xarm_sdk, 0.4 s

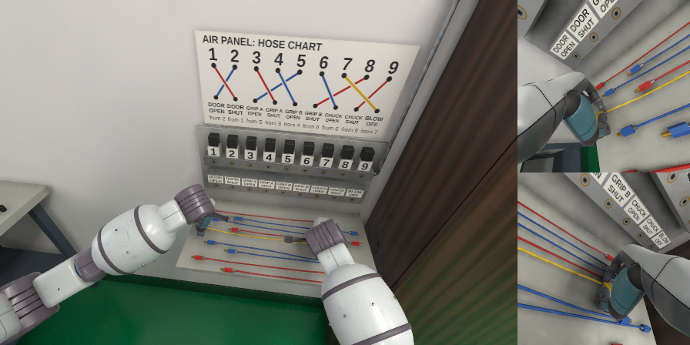R 819 -88 0, 12 -14 -98, 98 17 9, 3, tips 24 41 133, 27 75 134, 9 55 93. L 663 301 18, -14 13 -98, -87 -49 6, 0, tips 24 -44 133, 27 -72 135, 9 -56 81. Base. Camera 276 -102 708, 70 35 -63, 48 -88 4
right.set_servo_cartesian([818.6, -87.7, 0.3, 174.6, 9.1, 98.8])
right.set_gripper_position(22)
right.move_thumb(24.5, 41.3, 132.7)
right.move_index(26.6, 75.3, 134.4)
right.move_middle(8.6, 54.5, 92.8)
left.set_servo_cartesian([663.0, 300.8, 18.4, 176.3, 10.5, -61.3])
left.set_gripper_position(0)
left.move_thumb(24.3, -44.4, 132.9)
left.move_index(27.2, -72.0, 135.3)
left.move_middle(8.7, -55.5, 80.8)
base.move(0.0, 0.0, 0.0)

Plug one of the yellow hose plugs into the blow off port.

right.set_servo_cartesian([818.3, -87.4, -4.5, 174.9, 9.2, 98.9])
right.set_gripper_position(0)
right.move_thumb(24.5, 44.6, 133.0)
right.move_index(26.6, 71.7, 135.4)
right.move_middle(8.5, 54.7, 93.2)
left.set_servo_cartesian([663.9, 300.8, 18.4, 176.3, 10.5, -61.3])
left.move_thumb(25.0, -47.2, 131.7)
left.move_index(27.9, -68.1, 133.3)
left.move_middle(8.7, -55.6, 80.7)
base.move(-0.1, 0.0, 0.0)
